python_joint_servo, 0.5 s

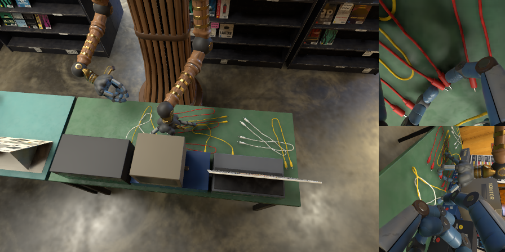R joints -26 -22 33 104 79 -76 -31, 462 -129 952, 30 87 -40, 87 -8 49, 0, tips 0 17 152, 17 0 179, 0 -24 111, -17 0 179. L joints 38 14 -62 82 12 -89 -134, 592 145 805, 0 1 -100, 92 39 0, 25, tips 0 22 162, 146 0 158, 0 -22 163, -146 0 158. Torso joints 589. Base. Camera 1104 346 2061, -41 -7 -91, -11 99 -3
right.servo_j([-0.451, -0.382, 0.577, 1.813, 1.374, -1.327, -0.543])
right.gripper.move(0.000)
right.move_thumb(0.000, 0.017, 0.152)
right.move_index(0.017, 0.000, 0.179)
right.move_middle(0.000, -0.024, 0.111)
right.move_ring(-0.017, 0.000, 0.179)
left.servo_j([0.666, 0.253, -1.077, 1.424, 0.216, -1.546, -2.347])
left.gripper.move(0.025)
left.move_thumb(0.000, 0.022, 0.162)
left.move_index(0.146, 0.000, 0.158)
left.move_middle(0.000, -0.022, 0.163)
left.move_ring(-0.146, 0.000, 0.158)
torso.move(0.589)
base.move(0.000, 0.000, 0.000)

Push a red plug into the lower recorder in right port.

right.servo_j([-0.451, -0.382, 0.577, 1.814, 1.374, -1.328, -0.543])
right.move_thumb(0.000, 0.019, 0.152)
right.move_middle(0.000, -0.026, 0.113)
left.servo_j([0.663, 0.254, -1.075, 1.409, 0.219, -1.532, -2.349])
left.gripper.move(0.027)
left.move_thumb(0.000, 0.023, 0.164)
left.move_index(0.145, 0.000, 0.158)
left.move_middle(0.000, -0.023, 0.163)
